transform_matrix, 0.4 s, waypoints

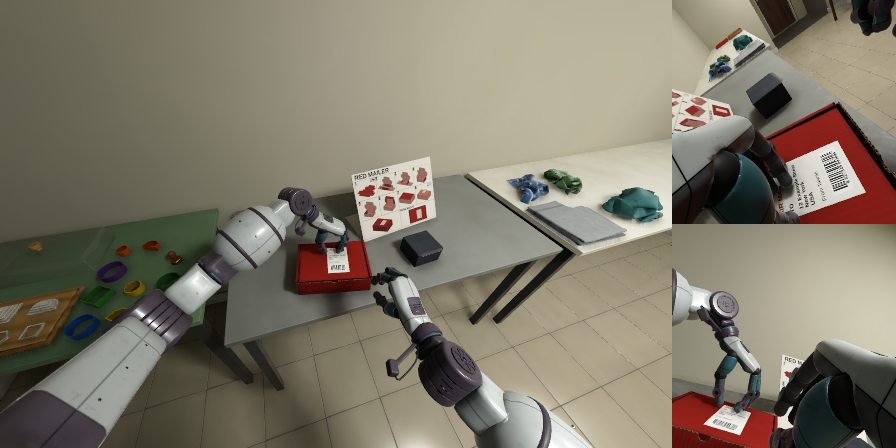R 502 -121 958, 63 34 -70, 75 -5 66, 16, tips 21 40 153, 30 75 155, 6 76 155. L 715 16 886, -1 4 -100, -23 97 4, 29, tips 21 -33 153, 30 -82 154, 6 -83 154. Base. Head 0 42. Camera 154 0 1519, 74 0 -67, 0 -100 0
right matrix: -0.188 0.753 0.630 0.502 0.938 -0.052 0.342 -0.121 0.290 0.656 -0.697 0.958; gripper: 0.016; thumb: 0.021 0.040 0.153; index: 0.030 0.075 0.155; middle: 0.006 0.076 0.155
left matrix: -0.972 -0.234 -0.007 0.715 -0.234 0.971 0.040 0.016 -0.002 0.040 -0.999 0.886; gripper: 0.029; thumb: 0.021 -0.033 0.153; index: 0.030 -0.082 0.154; middle: 0.006 -0.083 0.154
base: 0.000 0.000 0.000
head: -0.002 0.735

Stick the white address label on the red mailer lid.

right matrix: -0.188 0.754 0.630 0.502 0.938 -0.052 0.342 -0.121 0.291 0.655 -0.697 0.958; thumb: 0.021 0.040 0.154
left matrix: -0.972 -0.235 -0.010 0.715 -0.235 0.971 0.044 0.013 0.000 0.045 -0.999 0.883; gripper: 0.030; index: 0.030 -0.083 0.154; middle: 0.006 -0.084 0.154
